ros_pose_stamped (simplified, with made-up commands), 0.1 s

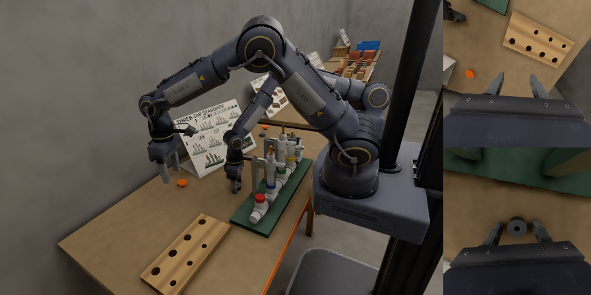R 475 122 13, 0 0 -100, -26 97 0, 64. L 522 419 241, 0 0 -100, -30 95 -1, 56. Base. Camera 19 824 628, 53 -72 -45, -83 -55 -9
right_pose: {position: {x: 0.4747, y: 0.1221, z: 0.0129}, orientation: {x: 0.130, y: -0.991, z: 0.002, w: 0.001}}
right_gripper: {position: 0.0643}
left_pose: {position: {x: 0.5222, y: 0.4186, z: 0.2412}, orientation: {x: -0.152, y: 0.988, z: -0.003, w: 0.001}}
left_gripper: {position: 0.0563}
base: {forward: 0.0000, left: 0.0000, turn_left: 0.000}

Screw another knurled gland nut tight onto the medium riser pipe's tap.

right_pose: {position: {x: 0.4746, y: 0.1220, z: 0.0130}, orientation: {x: 0.130, y: -0.991, z: 0.001, w: 0.000}}
right_gripper: {position: 0.0283}
left_pose: {position: {x: 0.5223, y: 0.4185, z: 0.2412}, orientation: {x: -0.152, y: 0.988, z: -0.003, w: 0.001}}
base: {forward: -0.0001, left: 0.0000, turn_left: 0.000}
